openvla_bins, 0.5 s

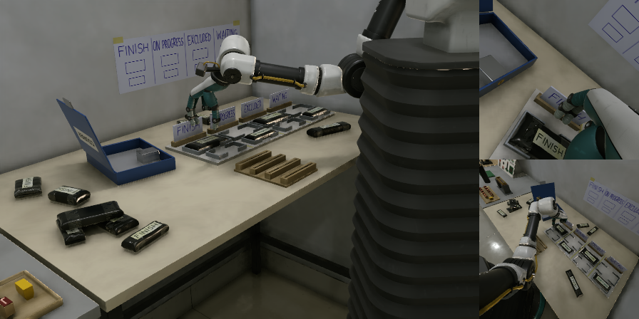R -96 -101 1330, 3 93 36, -76 -22 62, 62, tips 15 8 124, 23 85 125, 6 85 125, -10 41 66, -21 39 59. Base. Camera 476, -3 -93 -37

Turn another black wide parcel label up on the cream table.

127 129 124 129 128 128 165 128 128 128 128 128 128 128 128 128 128 128 128 128 128 128 120 210 166
